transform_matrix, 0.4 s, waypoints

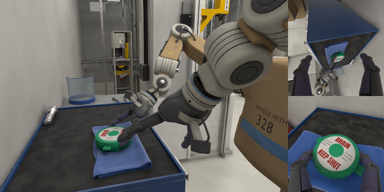R 496 -277 42, 74 19 -64, 24 -97 0, 116, tips 0 -67 147, 0 66 147. L 438 -4 149, 28 -57 -78, 96 9 28, 126, tips 0 74 146, 0 -74 146. Camera 556 364 355, -23 -93 -27, -97 24 -1
right matrix: 0.622 0.243 0.744 0.496 0.154 -0.970 0.189 -0.277 0.768 -0.003 -0.641 0.042; gripper: 0.116; thumb: 0.000 -0.067 0.147; index: 0.000 0.066 0.147
left matrix: 0.089 0.957 0.275 0.438 0.820 0.087 -0.566 -0.004 -0.566 0.276 -0.777 0.149; gripper: 0.126; thumb: 0.000 0.074 0.146; index: 0.000 -0.074 0.146

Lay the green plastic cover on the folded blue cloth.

right matrix: 0.622 0.243 0.744 0.497 0.154 -0.970 0.189 -0.277 0.768 -0.003 -0.641 0.038; gripper: 0.101; thumb: 0.000 -0.049 0.150; index: 0.000 0.036 0.150
left matrix: 0.089 0.957 0.275 0.438 0.820 0.086 -0.566 -0.004 -0.565 0.276 -0.777 0.149; thumb: 0.000 0.075 0.146; index: 0.000 -0.074 0.147
